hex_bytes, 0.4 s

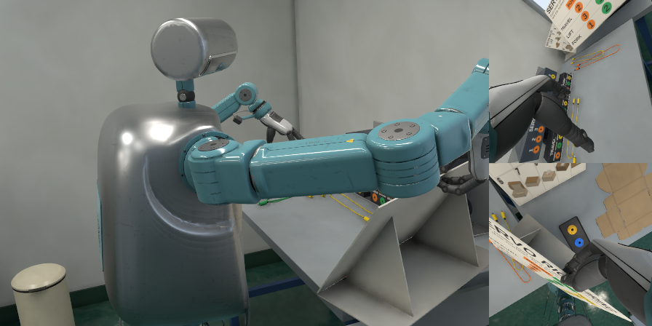R 376 319 936, -48 60 64, 33 80 -50, 0, tips 15 37 124, 21 48 124, 5 51 124. L 101 391 1517, 12 97 22, -88 0 48, 96, tips 15 12 123, 21 -106 124, 4 -106 125. Base. Camera 653, -2 26 96, 100 7 0

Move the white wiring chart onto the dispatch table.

8658C27C48B1A6C9BBFFF800800800800800800800800800800800800800800800000800800800800800800800800800800800800
